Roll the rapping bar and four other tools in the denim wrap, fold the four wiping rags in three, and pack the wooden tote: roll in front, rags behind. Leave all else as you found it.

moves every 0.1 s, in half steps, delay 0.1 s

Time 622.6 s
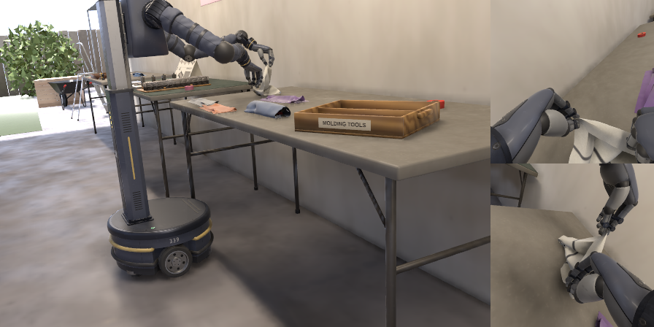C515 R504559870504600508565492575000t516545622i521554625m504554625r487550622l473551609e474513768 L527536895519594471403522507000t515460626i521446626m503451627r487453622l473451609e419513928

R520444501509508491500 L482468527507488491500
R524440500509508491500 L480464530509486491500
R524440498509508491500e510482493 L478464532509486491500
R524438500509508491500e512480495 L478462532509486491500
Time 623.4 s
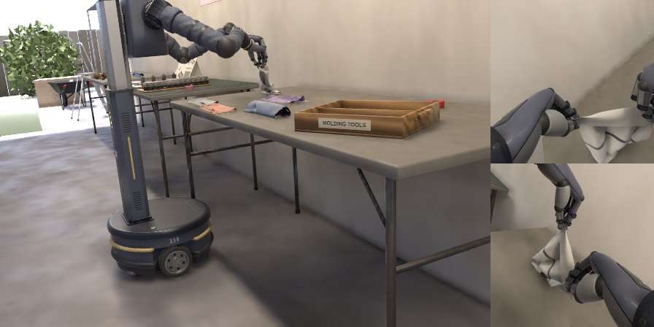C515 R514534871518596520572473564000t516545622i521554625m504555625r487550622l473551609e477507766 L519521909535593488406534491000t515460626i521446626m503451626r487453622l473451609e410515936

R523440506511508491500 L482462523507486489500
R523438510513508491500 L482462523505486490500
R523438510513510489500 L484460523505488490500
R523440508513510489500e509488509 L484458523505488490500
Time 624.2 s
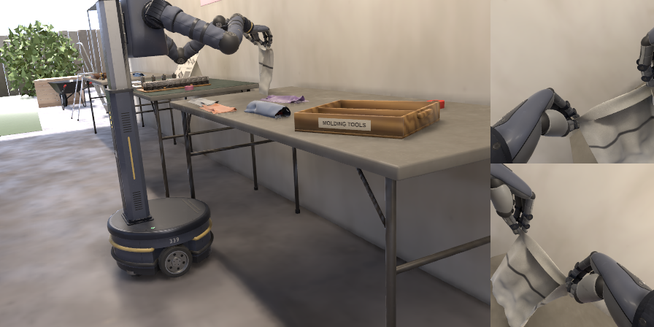C515 R525508875536587533574452547000t516545622i521554625m504555625r487550622l473551609e480504770 L512504919551586504417550477000t515460626i521446626m503451627r487453622l473451609e405516940

R517442511511508489500 L482460521505488490500
R519448509511508489500 L483464519505488490500
R515462507509506491500 L487474515504490494500
R510474505506504496500 L493484509502494496500
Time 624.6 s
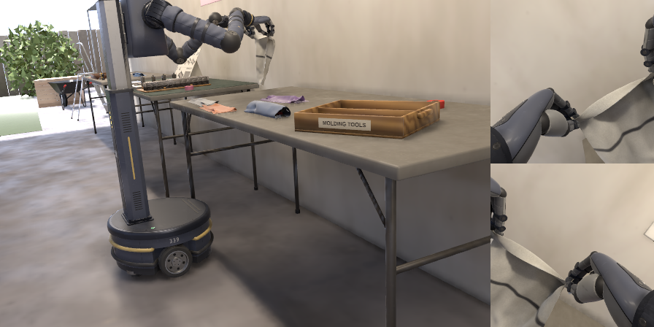C515 R529496877544581538573443538000t516545622i521554625m504555626r487550622l473551609e482503774 L509495924556582513423557471000t515460626i521446626m503451627r487453622l473451609e404516941

R506486502 L498492502
L500498500
hold
hold
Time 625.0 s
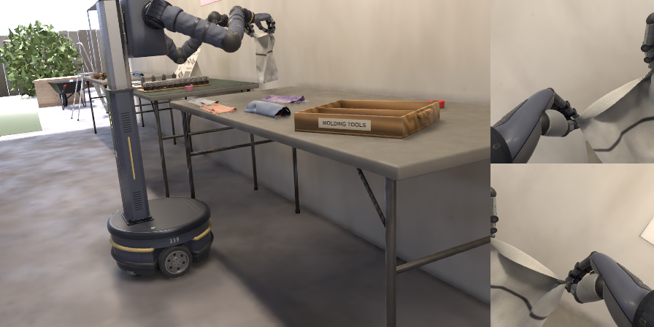C515 R530493878545580539572441536000t516545622i521554625m504555626r487550622l473551609e482502776 L509494924557581514424558470000t515460626i521446626m503451627r487453622l473451609e404516942

hold
hold
hold
hold
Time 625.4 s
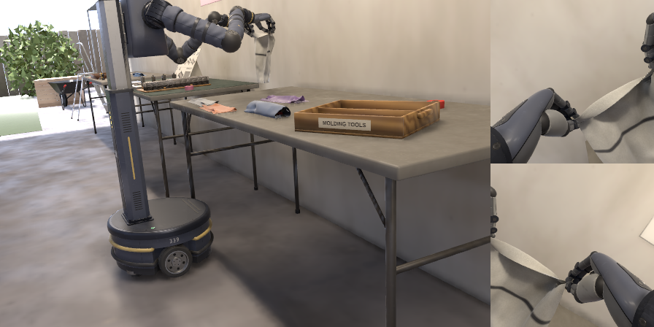C515 R530493877545580539572441536000t516545622i521554625m504555626r487550622l473551609e482502776 L509494924557581514424558470000t515460626i521446626m503451627r487453622l473451609e404516942

hold
hold
hold
hold
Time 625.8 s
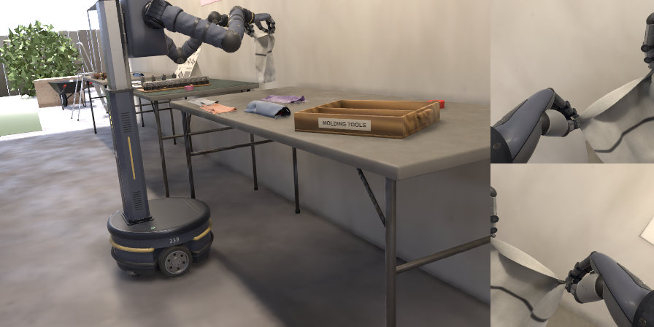C515 R530493877545580539572441536000t516545622i521554625m504555626r487550622l473551609e482502776 L509494924557581514424558470000t515460626i521446626m503451627r487453622l473451609e404516942

hold
hold
hold
hold
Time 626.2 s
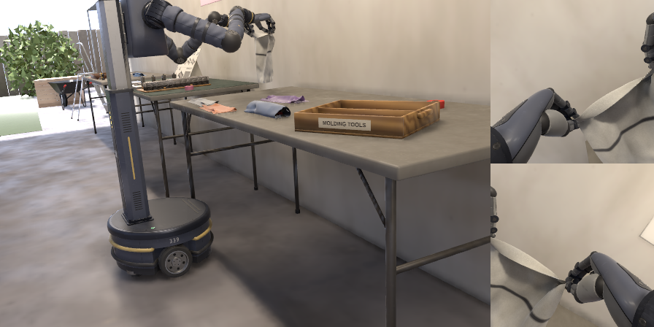C515 R530493877545580539572441536000t516545622i521554625m504555626r487550622l473551609e482502776 L509494924557581514424558470000t515460626i521446626m503451627r487453622l473451609e404516942

hold
hold
hold
hold
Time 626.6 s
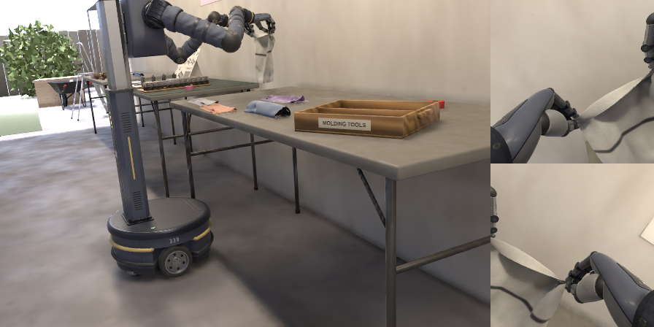C515 R530493877545580539572441536000t516545622i521554625m504555626r487550622l473551609e482502776 L509494924557581514424558470000t515460626i521446626m503451627r487453622l473451609e404516942

hold
hold
hold
hold
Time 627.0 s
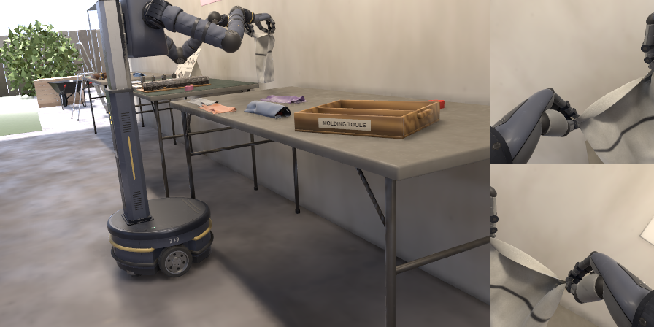C515 R530493877545580539572441536000t516545622i521554625m504555626r487550622l473551609e482502776 L509494924557581514424558470000t515460626i521446626m503451627r487453622l473451609e404516942

hold
hold
hold
hold
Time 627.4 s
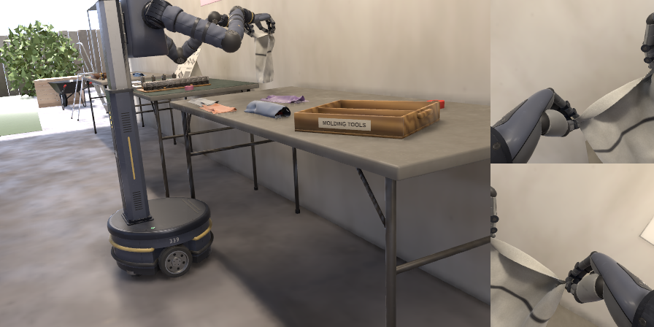C515 R530493877545580539572441536000t516545622i521554625m504555626r487550622l473551609e482502776 L509494924557581514424558470000t515460626i521446626m503451627r487453622l473451609e404516942

hold
hold
hold
hold
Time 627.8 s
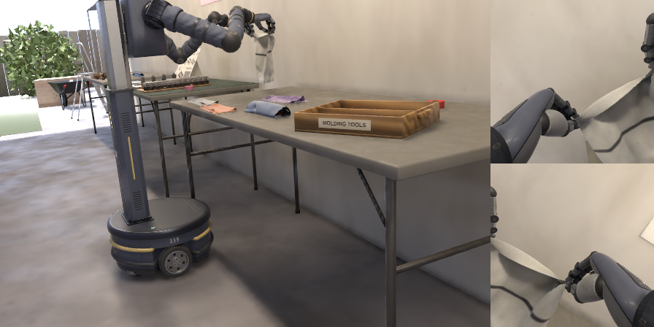C515 R530493877545580539572441536000t516545622i521554625m504555626r487550622l473551609e482502776 L509494924557581514424558470000t515460626i521446626m503451627r487453622l473451609e404516942

hold
hold
hold
hold
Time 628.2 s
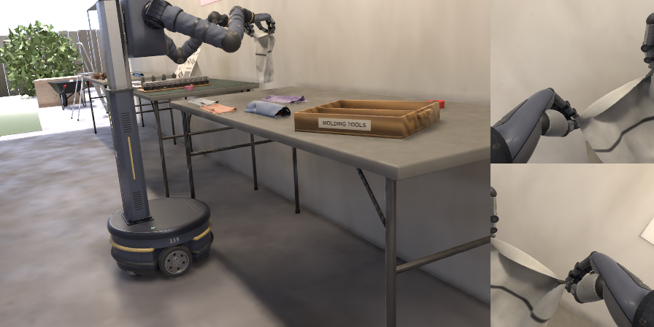C515 R530493877545580539572441536000t516545622i521554625m504555626r487550622l473551609e482502776 L509494924557581514424558470000t515460626i521446626m503451627r487453622l473451609e404516942

hold
hold
hold
hold
hold
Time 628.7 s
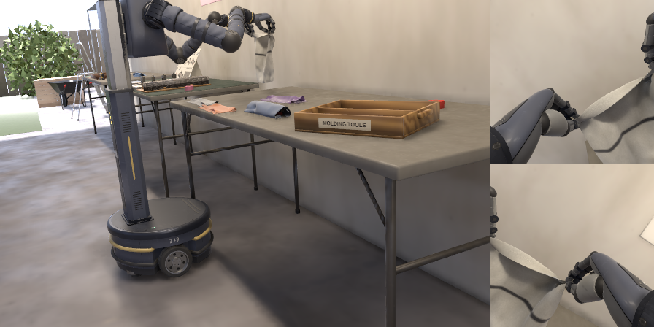C515 R530493877545580539572441536000t516545622i521554625m504555626r487550622l473551609e482502776 L509494924557581514424558470000t515460626i521446626m503451627r487453622l473451609e404516942

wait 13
R504504502500502500500 L502502502
R508508501498502500500 L506506506500498500500
R514514503496504502500t501509496e504494506 L511514511498496502500e502496502
R520518503496506502500 L515520515496496504500
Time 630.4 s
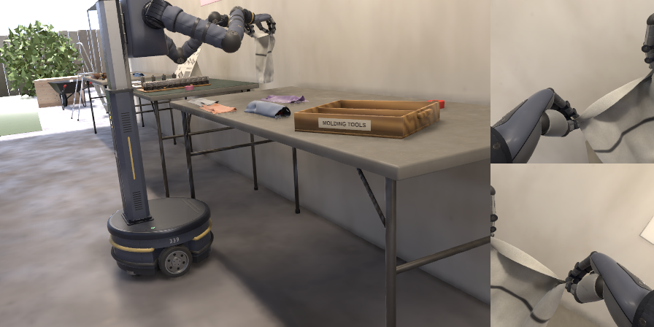C515 R531494878546580538573442536000t516545622i521554625m504555626r487550622l473551609e482502776 L509494925557581514425558470000t515460626i521446626m503451627r487453622l473451609e404516941

R522524502494506502500 L517522517496496504500
R518528503494504504500 L515524513496496504500
R510528499494504504500 L507528508496498504500
R500532496496504504500 L496532502496498504500
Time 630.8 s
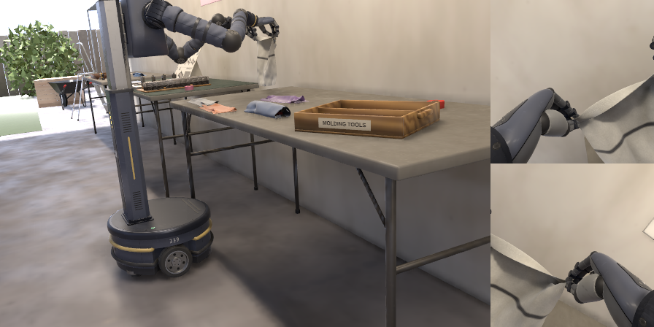C515 R535499878545583534576445535000t516545622i521553625m504555626r487550622l473551609e483502778 L512499928554583514424555466000t515460626i521446626m503451627r487453622l473451609e405515941

R489534493496502506500 L488532497496498506500
R481534491496500506500 L481532493496500506500
R477528488496500506500 L475528490498500506500
R471526484 L469528486498500504500
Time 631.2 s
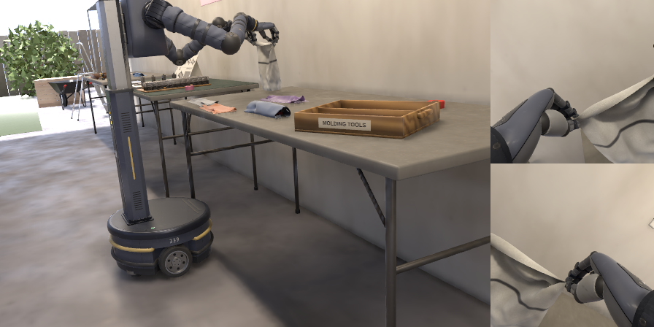C515 R533506877542585531578449536000t516545622i521553624m504555626r487550622l473551609e481505777 L511506927550586512422551464000t515460626i521446626m503451627r487453622l473451609e402518940

R467524482498500504500 L467524484498500504500
R465526483496500506500e493506480 L465524485496500506500
R465526483496500506500 L465526487496500506500
R465530485496500506500 L465532489497500508500
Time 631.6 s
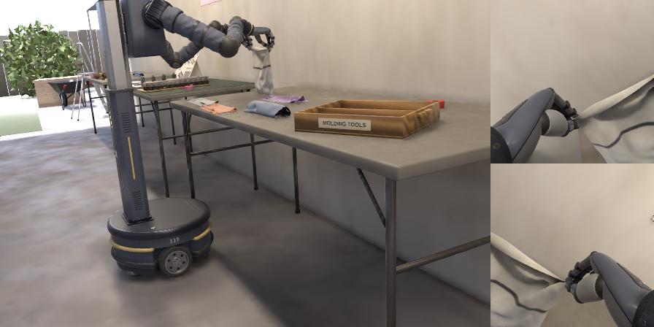C515 R526512874539587529580452536000t516545622i521553624m504555626r487550622l473551609e479507774 L504512924547588510420547464000t515460626i521446626m503451627r487453622l473451609e397522940

R467534486497500508500 L467534486497500508500
R469534486497500508500 L469532484497500508500
R469536484495500508500 L469534486497500508500
R469534484495500508500 L469534486497500508500e476508504
